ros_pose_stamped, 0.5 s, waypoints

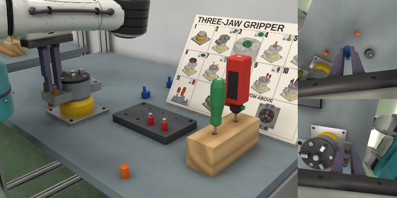R 258 41 113, 0 -2 -100, -97 -26 1, 16. L 302 298 148, 2 1 -100, 59 81 2, 17. Base. Camera 53 -853 414, 46 81 -37, 86 -50 -3
right_pose: {position: {x: 0.2583, y: 0.0414, z: 0.1134}, orientation: {x: 0.794, y: -0.608, z: 0.003, w: 0.008}}
right_gripper: {position: 0.0161}
left_pose: {position: {x: 0.3018, y: 0.2982, z: 0.1476}, orientation: {x: 0.310, y: 0.951, z: 0.006, w: 0.008}}
left_gripper: {position: 0.0173}
base: {forward: 0.0000, left: 0.0000, turn_left: 0.000}

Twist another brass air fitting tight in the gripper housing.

right_pose: {position: {x: 0.2575, y: 0.0419, z: 0.1134}, orientation: {x: 0.497, y: -0.867, z: 0.004, w: 0.009}}
right_gripper: {position: 0.0104}
left_pose: {position: {x: 0.3017, y: 0.2983, z: 0.1476}, orientation: {x: 0.310, y: 0.951, z: 0.006, w: 0.008}}
left_gripper: {position: 0.0000}
base: {forward: -0.0001, left: 0.0000, turn_left: 0.000}
